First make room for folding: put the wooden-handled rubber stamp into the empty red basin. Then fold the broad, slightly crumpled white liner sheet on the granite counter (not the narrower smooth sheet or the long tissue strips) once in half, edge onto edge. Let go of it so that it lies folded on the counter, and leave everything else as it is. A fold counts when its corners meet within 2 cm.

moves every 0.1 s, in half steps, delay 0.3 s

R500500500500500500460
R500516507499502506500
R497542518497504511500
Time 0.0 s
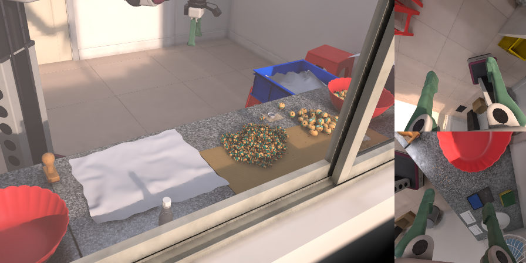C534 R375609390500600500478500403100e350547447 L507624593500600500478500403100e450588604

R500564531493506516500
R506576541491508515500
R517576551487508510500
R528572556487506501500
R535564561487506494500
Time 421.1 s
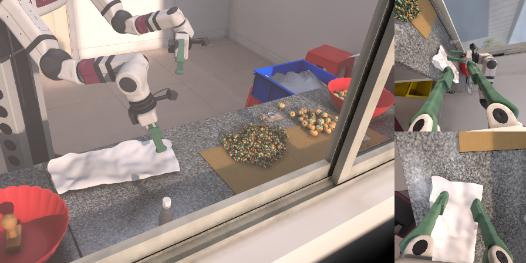C534 R482653463533594507514503401049e407613484 L496621523500521402500402479030e437614600

R427496489517528508500
R427496489517526508500
R426496487518526506500
R423498486518526506497
R422498487518526506500
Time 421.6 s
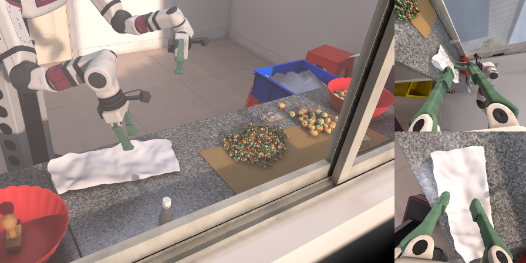C534 R462651460529595510487515402044e389617474 L496621523500521402500402479030e437614600

R422496487519526505496
R421496486519526505500
R419498487518526503500
R416498486517528504500
R418500485517528504500
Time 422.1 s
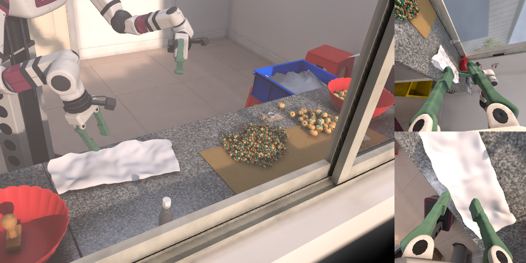C534 R441650456529594518462528412040e364609461 L495621523500521402500402479030e437614600

R428512486519524500500
R442522489518520496500
R467516492512512497500
hold
R499500498
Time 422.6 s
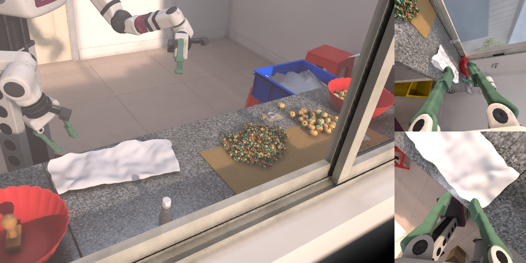C534 R420652452533591525442541429040e341589454 L495621523500521402500402479030e437614600

R500500500
hold
R498508501
R499516503
R501518502
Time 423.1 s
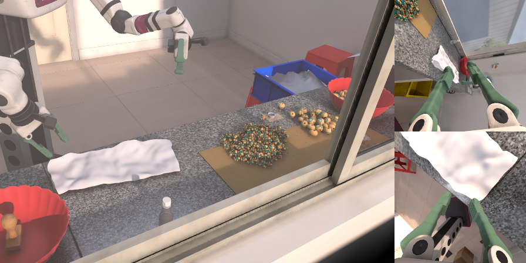C534 R417654451534590528440544433040e340588453 L496621523500521402500402479030e437614600

R500518500
R498518501
R499518503
R499518503
R498516501
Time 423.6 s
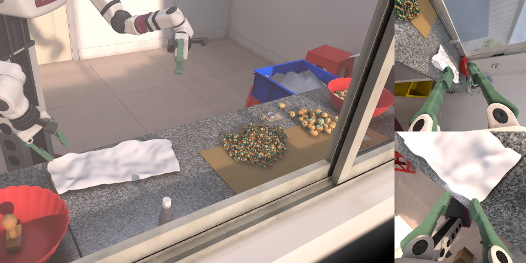C534 R417658452534590528440544433040e341594456 L495621523500521402500402479030e437614600

R497516502
R497518502
R497518502
R497516502
R498510504
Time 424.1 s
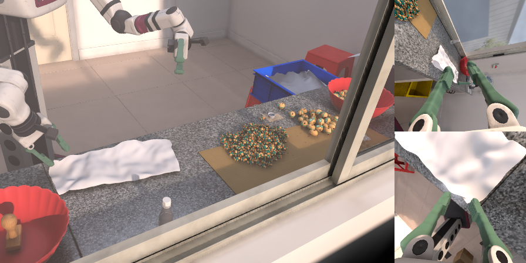C534 R417663452534590528440544433040e341599459 L495621523500521402500402479030e437614600

hold
hold
hold
hold
hold
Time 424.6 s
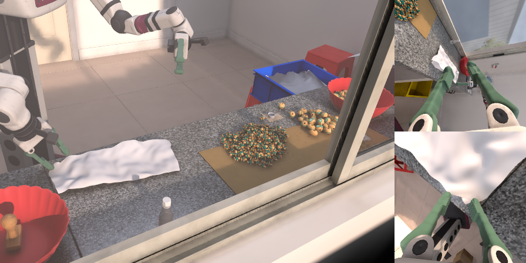C534 R416666453534590528440544433040e341601460 L495621523500521402500402479030e437614600

R500486500
R502472499
R501466497
R502466496
R504468495498500501500
R505468492497500502497
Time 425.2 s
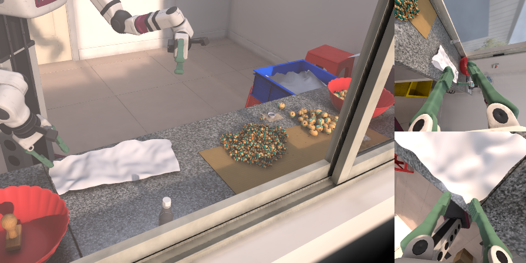C534 R416662452534590527440543433040e340596457 L495621523500521402500402479030e437614600

R505470490496500505500
R506472487494500506500
R509472485493500507500
R509474485493500507500
R505484490494500506500
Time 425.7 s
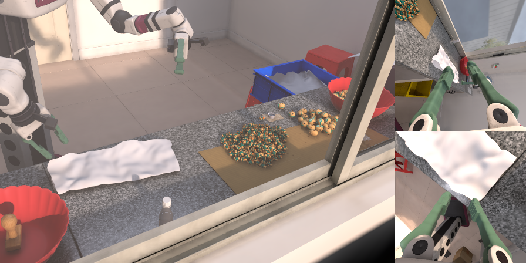C534 R417654451532591525439541432040e341589454 L495621523500521402500402479030e437614600

hold
hold
hold
R498488504488500503508 L496504505500500500505
R496474509476498508517 L493508511500500500516
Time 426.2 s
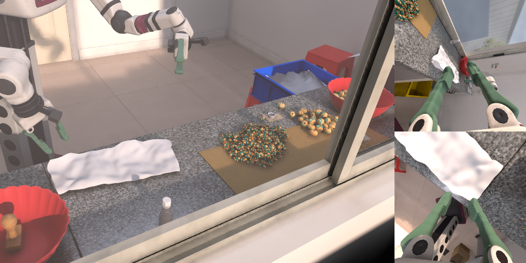C534 R419649448528594520437534430037e344586451 L495621523500521402500402479030e437614600

R494464513470498509500 L488514522
R494460513469498507527 L485520528500500500528
R494460513473498505500 L481524530
R495460510476498503529 L478526533500500500525
R495462510478496499500 L480524532
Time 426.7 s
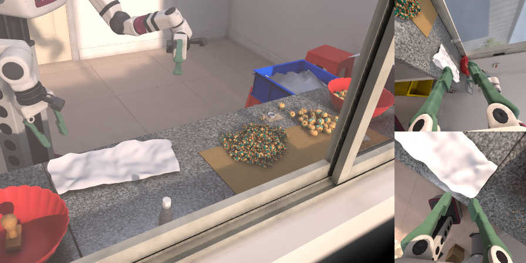C534 R418643449523597503436517425041e343583451 L493624526500521402500402479041e434617603

R496466512480496498500 L482522528500500500512
R497480507 L488518522
L492512514
R500500500500500500500 L496504505
L498502501
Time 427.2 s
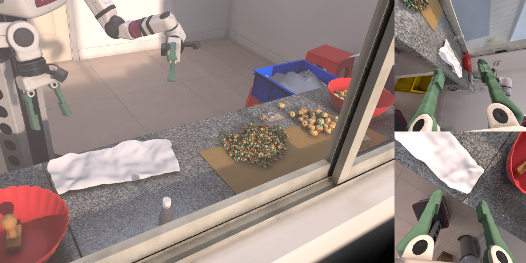C534 R417632453522596483438500421074e343579450 L488630535501521402500402479075e428623608

hold
hold
hold
hold
hold
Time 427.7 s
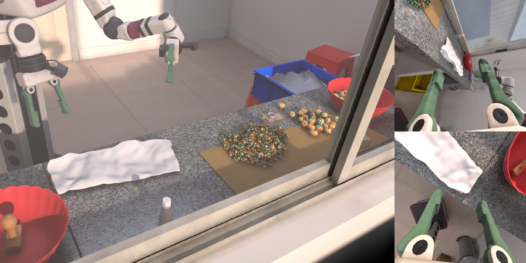C534 R416632453522596483438500421074e343579450 L487631536501521402500402479075e427623608

hold
R500500500
hold
hold
hold
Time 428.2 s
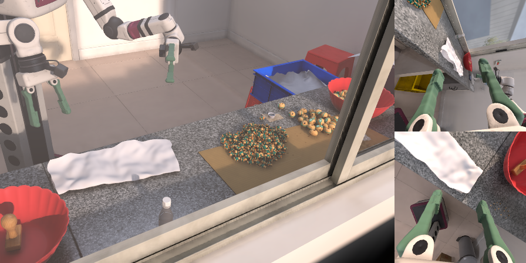C534 R416632453522596483438500421074e343579450 L487631536501521402500402479075e427623608

hold
hold
hold
hold
hold
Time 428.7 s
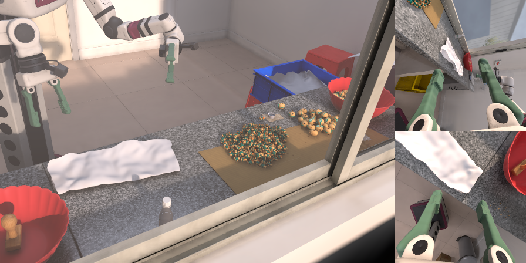C534 R416632453522596483438500421074e343579450 L487631536501521402500402479075e428623608

done
